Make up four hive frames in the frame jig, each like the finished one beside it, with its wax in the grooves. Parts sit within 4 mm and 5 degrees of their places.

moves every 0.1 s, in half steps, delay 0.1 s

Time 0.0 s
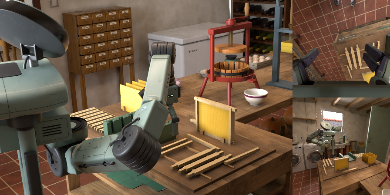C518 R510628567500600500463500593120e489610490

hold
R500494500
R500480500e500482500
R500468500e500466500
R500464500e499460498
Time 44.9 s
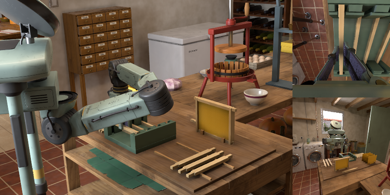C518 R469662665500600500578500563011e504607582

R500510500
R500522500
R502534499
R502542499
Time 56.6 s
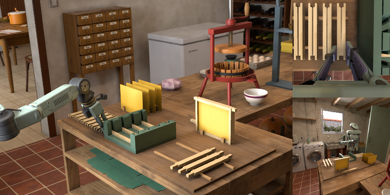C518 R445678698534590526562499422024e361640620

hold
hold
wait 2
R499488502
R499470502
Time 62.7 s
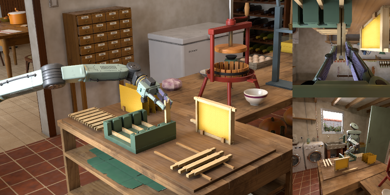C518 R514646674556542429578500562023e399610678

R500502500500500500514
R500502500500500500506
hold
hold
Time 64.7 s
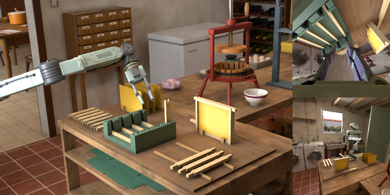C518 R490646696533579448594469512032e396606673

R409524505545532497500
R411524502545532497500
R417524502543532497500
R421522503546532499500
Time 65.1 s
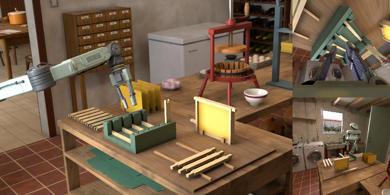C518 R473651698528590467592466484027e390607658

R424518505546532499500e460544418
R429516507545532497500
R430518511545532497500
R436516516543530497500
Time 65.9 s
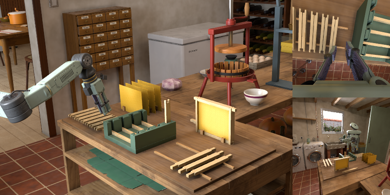C518 R444658703530594515570489430027e371627627

R478540511516512499500
R489540505508506500500
R496530501
R498518501
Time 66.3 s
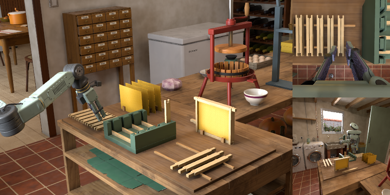C518 R439666706534591525562499421027e365637622

R500508500
hold
hold
hold
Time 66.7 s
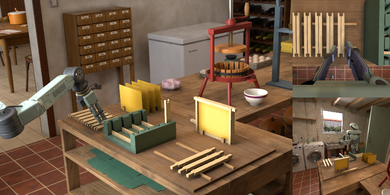C518 R439668706533591526562499421027e365638622

R500510500
R502522501
R502534501502498499500
R500540500
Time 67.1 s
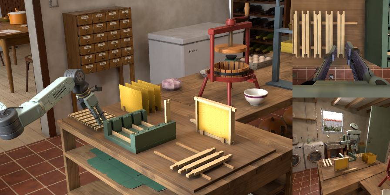C518 R439673706533591526562500422027e364641622

R499534498
R500524500
R501512502
R500506500
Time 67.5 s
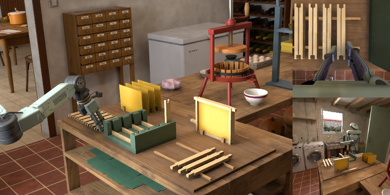C518 R439678706533590527563500422027e363644621

hold
hold
R500502500501500502473
hold
hold
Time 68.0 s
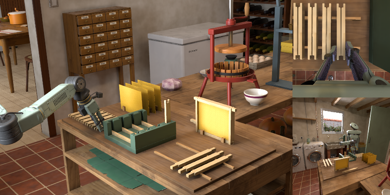C518 R439678706533591527563500422024e363644621

hold
hold
hold
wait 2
R499488502
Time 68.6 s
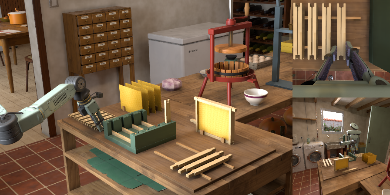C518 R439678706533591527563500422023e363644621

R499472502498500501500
R507448496494496500500
R516434491488492502500
R533418484476484503500
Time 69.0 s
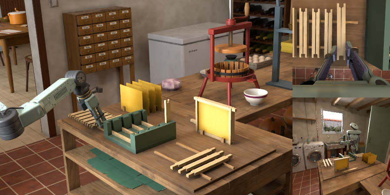C518 R441668705532592524565497424023e366636623

R546410480466476504500
R551414476461472504500
R556422470459470502500e546418561
R560434469457470503500e540430563
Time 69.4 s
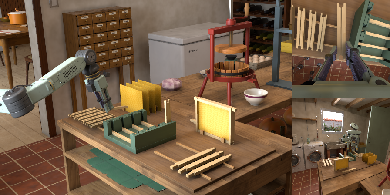C518 R451650700526597504579481442023e376617634

R563444468457470503500
R565454465457472503500
R569458460456470501500
R572464457456470501500
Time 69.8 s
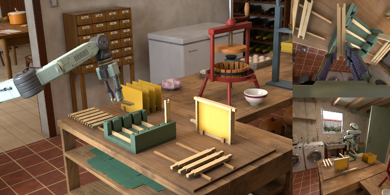C518 R465639692524595479590470469023e384605648

R570470455457470503500
R569472454457470503500
R571474453456470501500
R572476455456470501500
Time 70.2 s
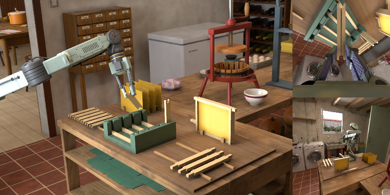C518 R480632683528586457595468499023e389599661

R570474455456468501500
R565474459454468501500
R556476464457470503500
R547480469459472502500
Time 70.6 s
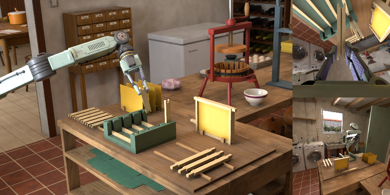C518 R493627674537570440593476529023e392598669

R538484474463472501500
R530488476465474502500e500512485
R526490477467476502500e500516479
R523498480470478503500e498510480
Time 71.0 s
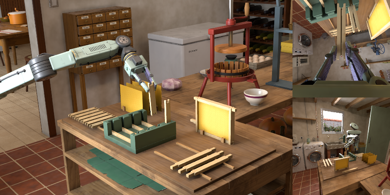C518 R499623670547557432586486549023e392598669

R518504484471480502500e497512478
R514514490477484501500e501522477
R510524493485490500500e500522481
R507526496492494500500
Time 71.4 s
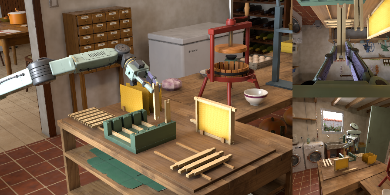C518 R503626666556543429579499562023e391603663

R501526498
R499516498
R500508500
hold
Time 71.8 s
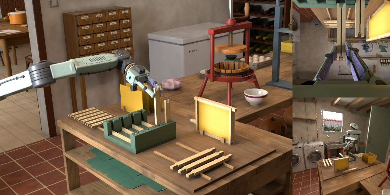C518 R504629666557542429578500562023e392604662

hold
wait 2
R499502498
R499506498
R499510498
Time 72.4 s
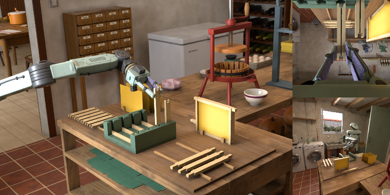C518 R503630666557543429578500562023e392604662

R500510500
R500508500
R500508500
R500508500
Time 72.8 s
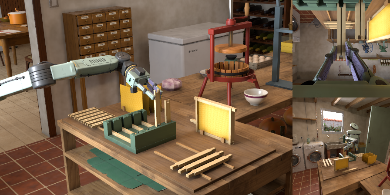C518 R503632666557543429578500562023e392605662

R500506500
R500504500
hold
hold
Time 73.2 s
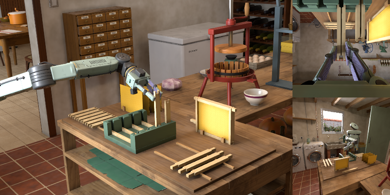C518 R503633666557543429578500562023e392606662

hold
R501510502
R501520502
R501534502
R500540500
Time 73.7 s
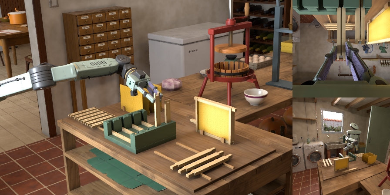C518 R503636666556542429578500562023e392606662

R500542500
R500536500
R500530500
R500518500
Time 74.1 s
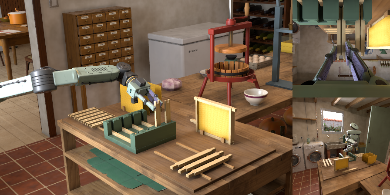C518 R503645666556542429578500562023e393611661

R500510500
hold
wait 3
R502502499500500500514
R502502499500500500506
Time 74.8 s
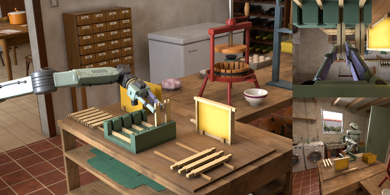C518 R503646666557542429578500562023e393611661

hold
R500500500
R498492501
R500480500
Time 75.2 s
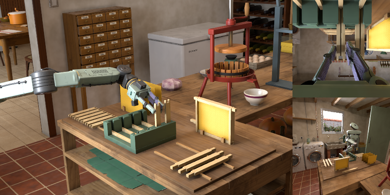C518 R504646666557542429578500562029e393611661

R500464500
R498452501502502499500
R495450504506504500500
R490462507512508498500
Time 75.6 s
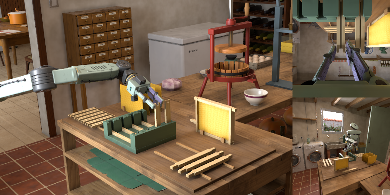C518 R503638666556543429579499562029e392607662

R483476512520516498500
R472490519530522497500
R466502525537526497500
R461510529541530496500e506512505
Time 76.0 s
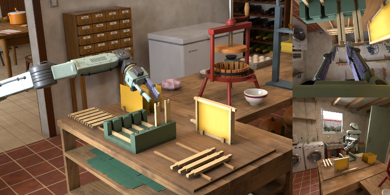C518 R499634669548555432586487550029e393605664

R456516532542532495500
R449520537542530495500
R438524542543530497500
R429526543543532497500
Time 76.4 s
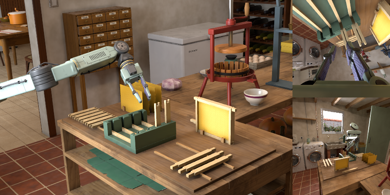C518 R488637677537573443593472523029e392608661

R426528546543532497503e484508463
R422532551543532497500e477494459
R422530553543532497500e469486455
R424528551545532497495e470498451
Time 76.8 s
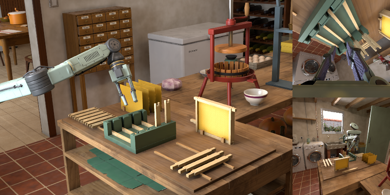C518 R472643688528588461594466492032e388608652

R424528546545530497500e470518444
R424530546545530497500
R424528546546532499500
R428528545546532499500
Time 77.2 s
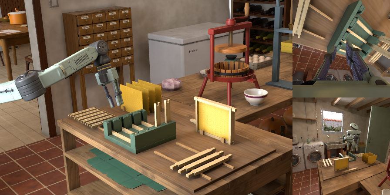C518 R456649698526595485587470460027e381614640

R432526544543530497500
R434528545545530497500
R440530542543530497500
R444536536541528498500
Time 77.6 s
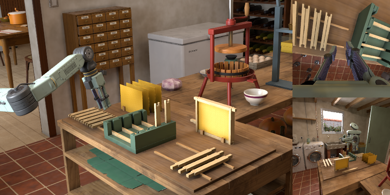C518 R443654707528596507576482437027e376622632

R453540531535522498500
R467544523525516499500
R481542514515510500500
R490538507
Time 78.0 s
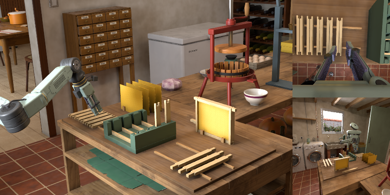C518 R433663714533591525562499422027e368637625

R497524503
R501512502
hold
hold
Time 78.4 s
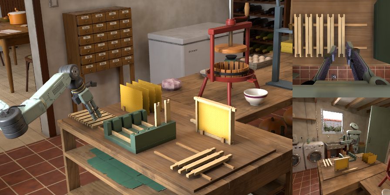C518 R432668714533591526562500421027e368639624

hold
R502512499
R502524499
R502536501
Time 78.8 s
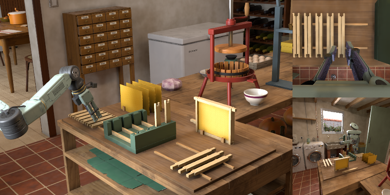C518 R433670714533591526562500421027e367641624

R502542501
R502536499e496526501
R499524498
R500512500
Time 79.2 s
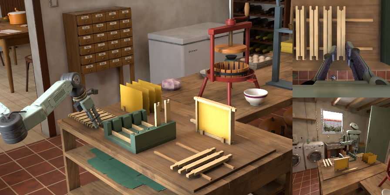C518 R433678714533591526562500422027e367645624

R500506500
hold
R498502501500500500490
R500502500500500500473
R500502500
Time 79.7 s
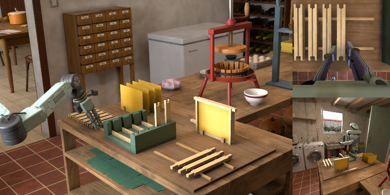C518 R433678714533590526562500422024e366646624

hold
hold
hold
hold
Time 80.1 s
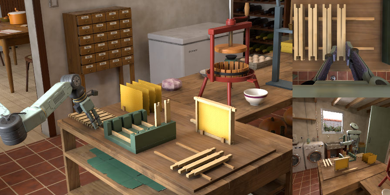C518 R433678714533590526562500422023e366646624

hold
R500488500
R502472499498498501500
R507452496494496502500
R515434487488492502500
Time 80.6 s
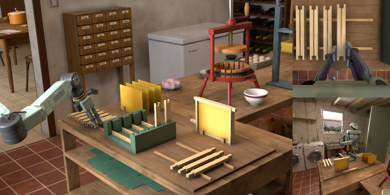C518 R433674714533591526563499422023e368642625

R528420477476482503500
R540410467466476504500
R546412461461472504500
R551422455459470502500
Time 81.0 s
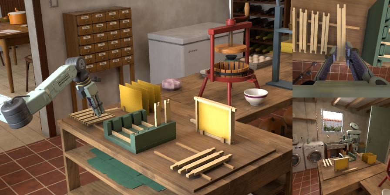C518 R440657708528595512573487433023e375623631

R556436451457470503500e523412547
R558446451457472503500e512410546
R561450446457470503500e513424548
R560456444457470503500
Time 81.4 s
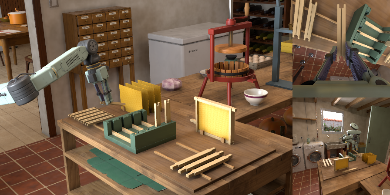C518 R452643698524596488586473458023e379605641

R561464441457470503500
R565468438459470502500
R568470435459472502500e514484533
R569472433456470501500e516490531
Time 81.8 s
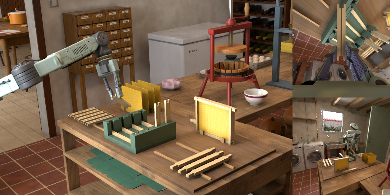C518 R465635685526590465594468487023e382599650

R569474433454468501500e513490527
R566474436457470503500
R561474439457470503500
R555476448458470500500
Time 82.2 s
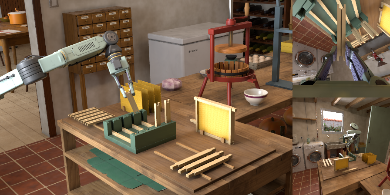C518 R478629672532579447595471514023e384597655

R547480456459470502500e500502500
R536484468463472503500e503514491
R530488474465474502500e502518485
R525494478467476502500e497512484
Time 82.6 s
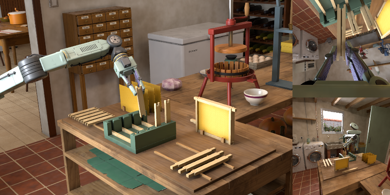C518 R488624662544560434589484543023e385598655

R519500481469478501500e494512481
R516506485471480502500e495520476
R511516488478484503500e498520480
R508526491485488500500
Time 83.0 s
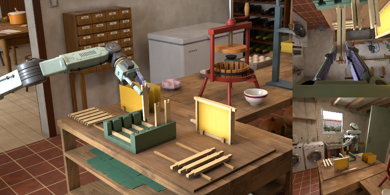C518 R492623659553548430581495558023e384600652

R503528497492494500500
R500526500
R501516502500500500500
hold
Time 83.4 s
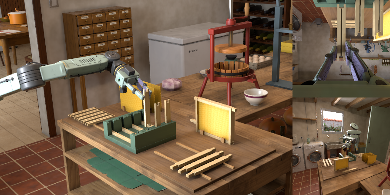C518 R493629658556543429578500562023e384603650

R500502500
hold
hold
hold
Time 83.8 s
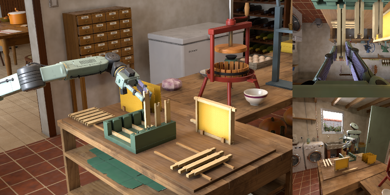C518 R493630658556543429578500562023e384603649

hold
R499502498
R499504496
R499508496
R499508498
R501508498
